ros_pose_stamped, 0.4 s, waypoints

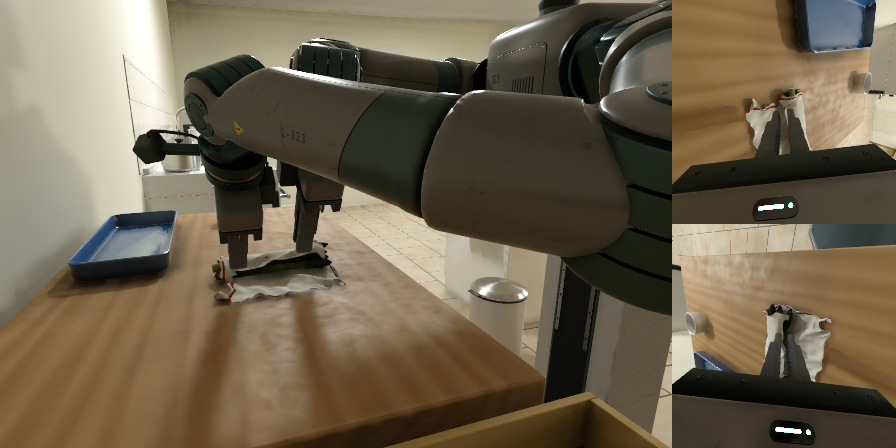R 530 145 62, 11 -52 -85, -17 83 -53, 10. L 625 183 55, 12 -61 -78, 16 -77 62, 13. Base. Camera 539 742 235, -10 -96 -24, -99 11 -2
right_pose: {position: {x: 0.5301, y: 0.1453, z: 0.0617}, orientation: {x: -0.096, y: 0.957, z: -0.273, w: 0.030}}
right_gripper: {position: 0.0103}
left_pose: {position: {x: 0.6254, y: 0.1828, z: 0.0554}, orientation: {x: 0.940, y: 0.094, z: 0.032, w: 0.328}}
left_gripper: {position: 0.0135}
base: {forward: 0.0000, left: 0.0000, turn_left: 0.000}

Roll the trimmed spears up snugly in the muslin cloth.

right_pose: {position: {x: 0.5480, y: 0.1476, z: 0.0595}, orientation: {x: -0.098, y: 0.975, z: -0.196, w: 0.022}}
right_gripper: {position: 0.0056}
left_pose: {position: {x: 0.6417, y: 0.1930, z: 0.0598}, orientation: {x: 0.963, y: 0.098, z: 0.024, w: 0.248}}
base: {forward: 0.0001, left: 0.0000, turn_left: 0.000}
